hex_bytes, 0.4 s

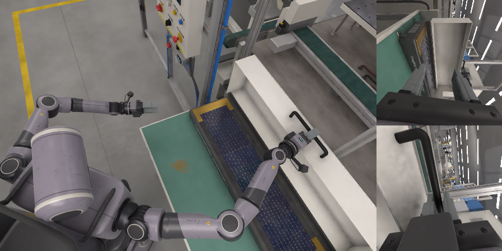R 532 771 401, 86 5 50, 4 -100 2, 20. L -120 1006 654, 100 4 8, 6 -98 -19, 56. Camera 1186, 5 88 48, 100 -5 0

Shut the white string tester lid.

7F68097B0810801806E6C80080080080080080066D
